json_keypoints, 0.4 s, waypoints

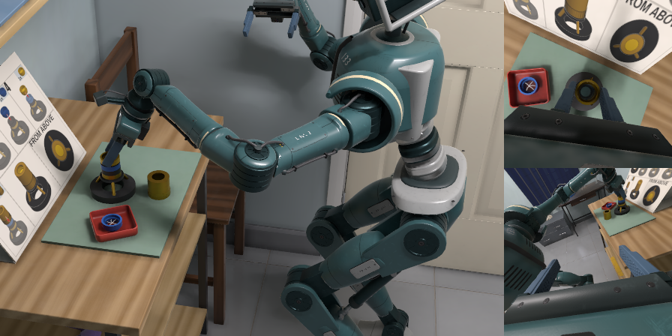R 362 -96 223, -8 92 -38, 99 4 -11, 110. L 571 416 107, 46 17 -87, 34 -94 -1, 43. Base. Camera -174 1726 1090, 25 -79 -56, -95 -31 2
{"right": {"points": [371.1, -206.2, 269.0, 297.2, -98.1, 230.5, 426.3, -93.4, 215.7]}, "left": {"points": [515.6, 395.2, 211.8, 581.3, 386.2, 107.0, 559.8, 445.4, 107.4]}, "base": [0.0, 0.0, 0.000]}

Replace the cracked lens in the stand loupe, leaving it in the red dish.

{"left": {"points": [515.6, 395.2, 209.1, 583.8, 379.1, 104.2, 557.2, 452.5, 104.6]}, "base": [-0.1, 0.0, 0.000]}
